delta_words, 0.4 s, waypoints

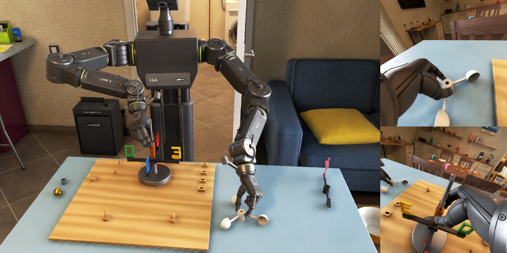R -152 632 1089, 40 89 -20, -22 -12 -97, 27, tips 13 20 104, 20 59 105, 5 59 106, -8 33 55, -18 33 50. L 151 768 876, -37 86 -35, -64 4 77, 13, tips 13 -22 105, 13 -57 105, 5 -38 54, -9 -36 47, -18 -35 44. Base. Camera 797, -1 47 88, 100 2 0

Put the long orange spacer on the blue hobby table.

R right 3 down 11 near 1 tipaway 0 close 27t500512498i500494499m500493498r500500497l501500498 L right 4 up 36 away 15 tipaway 0 open 11t500508500i500494500m500500505r500501504l500501503 B500500500
